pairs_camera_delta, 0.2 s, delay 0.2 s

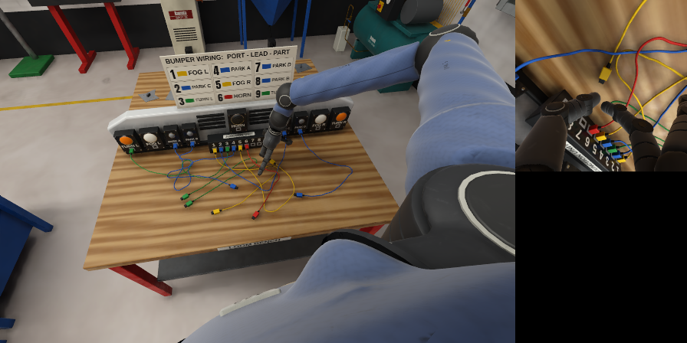R 49 -92 1106, -14 43 89, -43 78 -45, 58, tips 0 -12 177, 15 126 155, -15 11 178. Base. Head -30 53. Camera 1751, 0 -60 -80

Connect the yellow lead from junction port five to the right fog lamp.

position x=+33 y=+13 z=+3 rotation rx=-0.7 ry=-4.4 rz=-3.5 grip=-1 thumb thumb_x=+0 thumb_y=+0 thumb_z=+0 middle middle_x=+0 middle_y=+0 middle_z=+0 | base forward=+0 left=+0 turn_left=+0.0
